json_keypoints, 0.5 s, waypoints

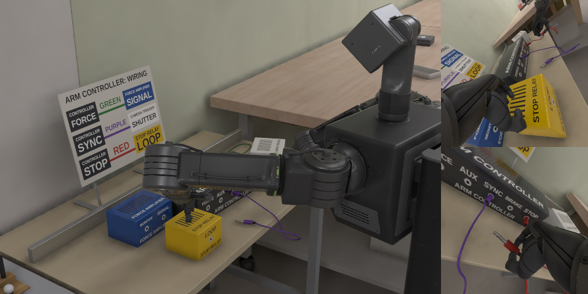R 561 -250 877, -7 8 -99, 99 -12 -8, 2, tips 15 28 89, 15 48 91, 5 37 53, -8 35 47, -18 34 43. L 557 145 940, 8 -10 -99, -65 75 -13, 15, tips 14 -20 90, 14 -58 91, 5 -37 62, -8 -34 56, -18 -33 50. Base. Camera -512 1034 1736, 67 -63 -39, -69 -72 -1
{"right": {"points": [569.5, -259.1, 996.6, 549.9, -248.7, 878.2, 571.5, -251.3, 876.4], "thumb": [14.6, 28.3, 89.4], "index": [15.3, 48.5, 91.0], "middle": [5.5, 37.1, 53.0], "ring": [-8.2, 34.8, 47.4], "little": [-18.2, 34.5, 43.0]}, "left": {"points": [546.9, 157.7, 1059.4, 545.5, 158.5, 938.2, 568.2, 132.5, 942.7], "thumb": [14.4, -20.1, 90.0], "index": [14.2, -58.0, 91.4], "middle": [5.5, -37.0, 62.1], "ring": [-8.3, -33.8, 56.0], "little": [-17.9, -33.1, 49.8]}, "base": [0.0, 0.0, 0.000]}

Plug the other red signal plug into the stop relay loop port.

{"right": {"points": [551.9, -200.5, 1049.4, 515.2, -162.7, 941.1, 532.6, -169.9, 934.6], "thumb": [16.5, 42.0, 82.4], "index": [18.6, 34.8, 82.8], "middle": [5.5, 38.1, 53.0], "ring": [-8.3, 34.9, 47.2], "little": [-18.2, 35.5, 43.0]}, "left": {"points": [555.2, 153.0, 1026.8, 554.7, 153.6, 905.5, 575.7, 126.0, 910.4], "thumb": [14.7, -19.5, 90.0], "index": [14.0, -57.6, 91.8], "middle": [5.5, -37.0, 62.0], "ring": [-8.3, -33.7, 56.4], "little": [-17.7, -33.2, 49.8]}}
